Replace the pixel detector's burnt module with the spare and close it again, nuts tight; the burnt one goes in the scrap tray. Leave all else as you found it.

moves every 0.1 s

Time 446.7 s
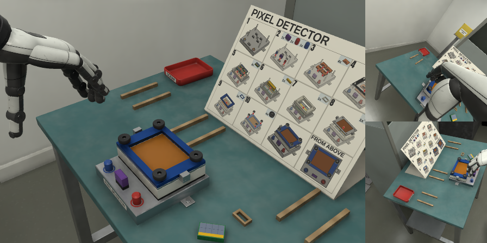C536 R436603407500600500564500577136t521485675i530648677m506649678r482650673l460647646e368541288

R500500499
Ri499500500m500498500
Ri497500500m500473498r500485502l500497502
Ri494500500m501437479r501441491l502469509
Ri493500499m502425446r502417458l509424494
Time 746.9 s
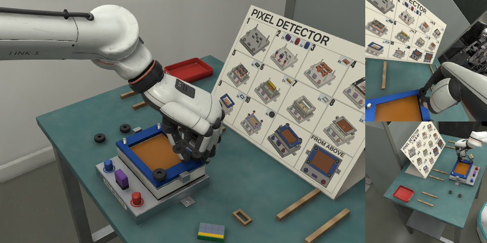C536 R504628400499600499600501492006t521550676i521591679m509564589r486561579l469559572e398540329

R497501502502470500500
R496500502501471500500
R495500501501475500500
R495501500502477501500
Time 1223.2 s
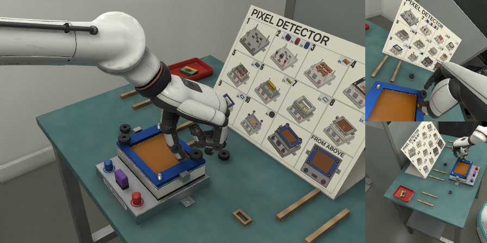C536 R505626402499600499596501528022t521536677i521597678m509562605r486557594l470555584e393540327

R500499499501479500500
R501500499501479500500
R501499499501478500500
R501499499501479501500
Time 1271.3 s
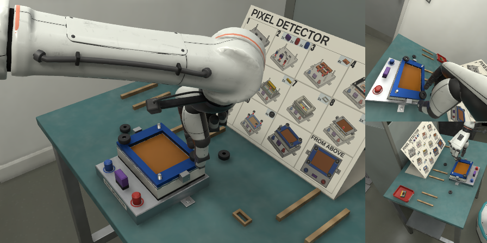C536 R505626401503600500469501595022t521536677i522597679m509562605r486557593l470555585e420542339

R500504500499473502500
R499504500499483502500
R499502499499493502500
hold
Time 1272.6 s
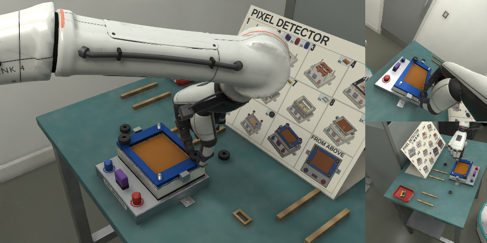C536 R505627401501600500449501586010t521545677i521591678m509562605r486557593l470555585e430546342

Rt501514495i503482495m500500496r500500496l500501497
Rt502522493i504475492m500499495l501500496
Rt502523493i504475492m500500495r500500496l501501496
Rt502517495i503482494m500500495r500500496l501501496
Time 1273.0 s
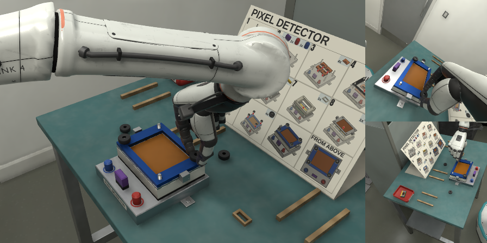C536 R505628401501600500449500586007t521546676i522588678m509562599r486557589l470556580e430546342

Rt502510497i502489497m500500496r500501496l501501496
Rt502509497i502490497m500500496r500501496l500501497
Ri501490497m500500496r500501496l500501497
R499499499500502500500t502513497i502486496m500500496r500501496l500501497
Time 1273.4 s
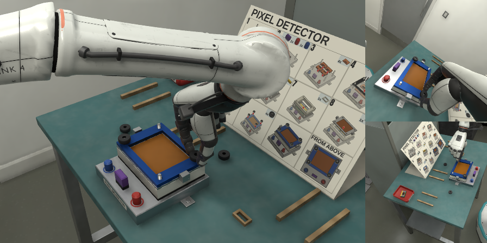C536 R505628402501600500450501586008t521546676i522589678m510562594r486558583l470558575e430546342

R499499499500506500500t501509498i501490497m500500496r500501496l500501497
R499499499500511500500t502510498i502489497m500501496r500501497
R499499499500517499500t503513497i502486496r500502498l500501498
R499499498500521499500t503516496i502484495m499502498
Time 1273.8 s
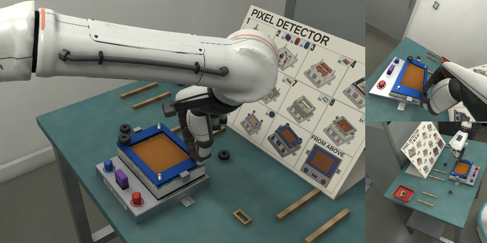C536 R505627402500600499468501595008t520546676i522589678m510563589r486560580l469559572e426544341

R499499498501522499500t503518495i502481494r499502499
R499499499501523499500t504519494i503479493
R499499499501523499500t505522493i504476492
R499499499500522499500
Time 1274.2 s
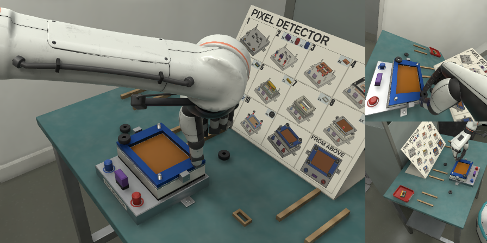C536 R505628402500600499502501600008t521547676i522589678m509564589r485561579l469559572e415541337

R499499499500522499500
R499499500501522499500
R499500499501522499500
R500500499500522499500
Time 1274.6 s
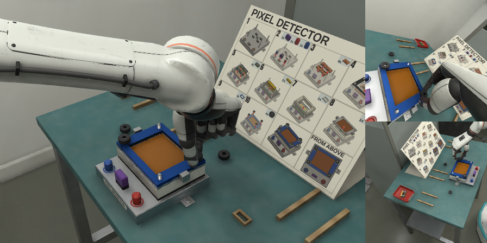C536 R505628402499600500531500595008t521547676i522588678m509564589r485561579l469559572e406540334

R500499500500522499500
R499499500500523499500
R499500499500522499500
R499500499500522499500
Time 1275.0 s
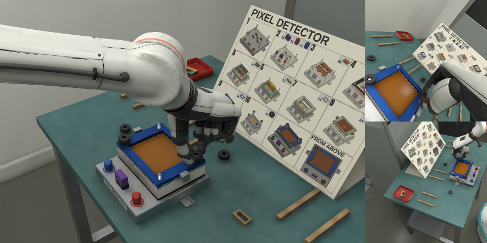C536 R505628402499600500561500579008t522547676i522588678m509564589r485561579l469559572e398540331

R499500499499522499500
R499500499499522499500
R499500499499521499500
R499500499500521499500
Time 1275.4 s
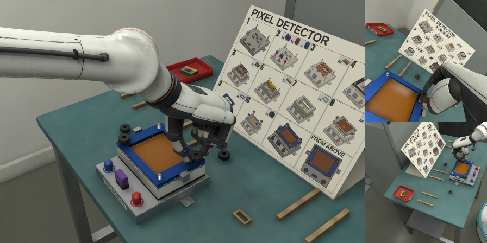C536 R505628402500600500586500551008t522547676i522588678m509564589r485561579l469559572e393540328

R500500499500521500500
R500499499499521500500
R499499500499522500500
R499499500499522499500
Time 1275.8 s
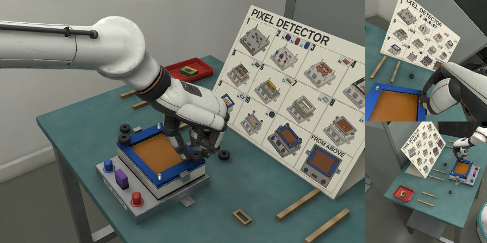C536 R505627402500600501598500520008t522547676i522588678m509564589r485561579l469559572e394540327

R500499499499522499500
R500499499499522500500
R500499499499522500500
R500500499499522500500
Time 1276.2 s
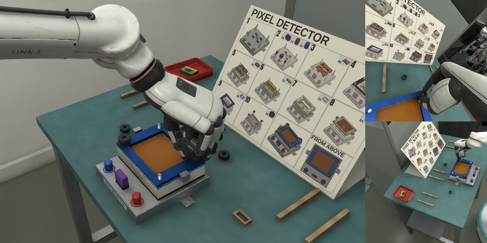C536 R505627402500600501599500486008t523547676i522588678m509564589r485561579l469559572e398540330

R500500499500522500500
R500500499500522501500
R501500500499522501500
R501500500499522501500
